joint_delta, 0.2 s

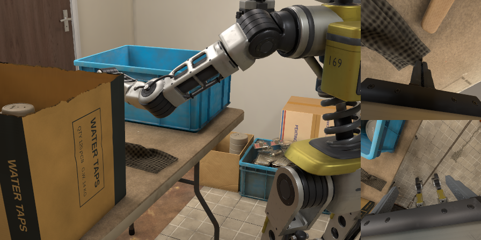R joints 100 7 -77 73 -85 106 -112, 465 8 379, 0 0 -100, 0 -100 0, 110. L joints 29 47 -9 61 43 -81 148, 475 544 74, 17 8 -98, 27 95 13, 3. Torso joints 450. Camera -835 703 597, 89 -29 -34, -31 -95 0

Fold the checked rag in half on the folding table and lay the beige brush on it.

R500501500501500500500500 L501489504458490536499497
